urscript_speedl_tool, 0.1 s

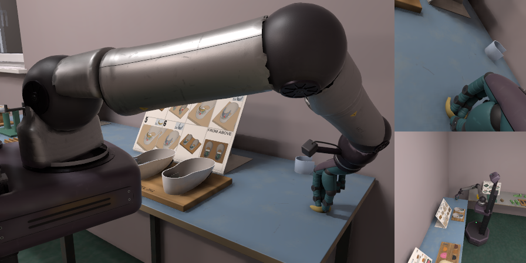R 303 360 714, 0 100 0, -7 0 100, 2, tips 15 37 124, 24 55 125, 6 53 125, -10 40 64, -21 39 57. Base. Camera 1160, 0 24 97, 100 0 0

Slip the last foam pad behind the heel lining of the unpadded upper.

speedl(in_tool([-0.001, -0.001, -0.110, 0.00, 0.00, 0.00]), a=5)
rq_move(255)
set_thumb([0.000, 0.000, 0.000])
set_index([0.000, 0.000, 0.000])
set_middle([0.000, 0.000, 0.000])
set_ring([0.000, -0.001, -0.010])
set_little([0.000, 0.000, 0.000])
set_base([0.000, 0.000, 0.00])
